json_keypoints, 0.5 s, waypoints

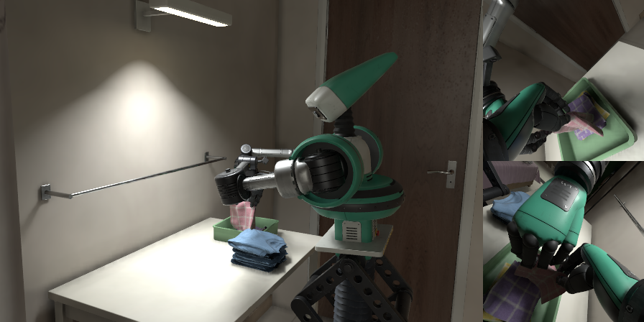R 511 -250 975, 1 3 -100, 5 100 3, 0, tips 15 36 125, 21 51 126, 4 50 126, -13 47 122, -28 49 109. L 430 -247 977, 22 -7 -97, 6 100 -6, 0, tips 13 -37 125, 21 -54 126, 4 -50 127, -12 -47 121, -27 -49 109. Base. Camera -242 1321 1414, 42 -90 -15, -91 -42 1
{"right": {"points": [509.9, -253.8, 1094.8, 510.3, -260.6, 974.6, 511.4, -240.4, 975.1], "thumb": [14.5, 35.6, 124.7], "index": [20.8, 51.4, 125.7], "middle": [4.1, 50.2, 125.7], "ring": [-12.6, 46.9, 121.8], "little": [-27.7, 48.9, 109.1]}, "left": {"points": [403.2, -238.6, 1093.4, 430.6, -237.3, 976.1, 429.4, -257.5, 977.4], "thumb": [13.4, -36.8, 124.8], "index": [21.2, -53.9, 125.6], "middle": [3.8, -50.2, 126.8], "ring": [-12.5, -46.8, 121.4], "little": [-27.3, -49.0, 109.4]}, "base": [0.0, 0.0, 0.000]}

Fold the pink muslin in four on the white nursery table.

{"right": {"points": [522.4, -197.5, 1134.7, 522.8, -204.2, 1014.5, 523.9, -184.2, 1015.1], "thumb": [17.3, 55.0, 118.1], "index": [20.0, 41.2, 121.4], "middle": [4.5, 45.0, 123.0], "ring": [-12.6, 47.5, 121.8], "little": [-27.7, 49.1, 109.1]}, "left": {"points": [416.1, -184.7, 1132.9, 443.1, -182.6, 1015.6, 441.9, -202.5, 1016.6], "thumb": [16.5, -56.0, 118.1], "index": [20.2, -44.4, 121.7], "middle": [4.0, -42.2, 122.6], "ring": [-12.4, -47.6, 121.5], "little": [-27.2, -49.1, 109.3]}, "base": [-0.1, 0.0, 0.000]}
